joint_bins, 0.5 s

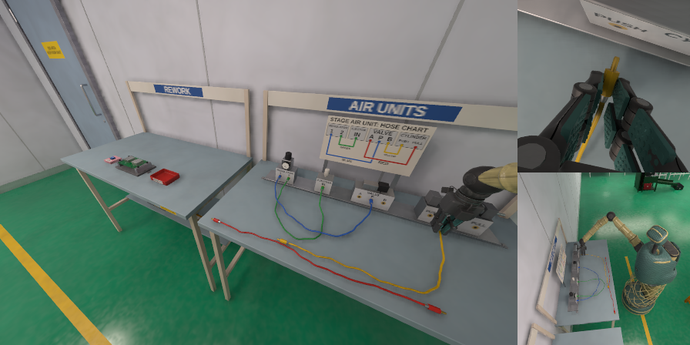R joints 141 39 5 93 -45 -47 19, 764 -524 63, 8 -1 -100, -18 -98 0, 14. Torso joints 580. Base. Camera 136 24 599, 81 24 -54, 28 -96 0

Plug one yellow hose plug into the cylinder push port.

118 124 135 114 134 123 123 1 128 128 128 128
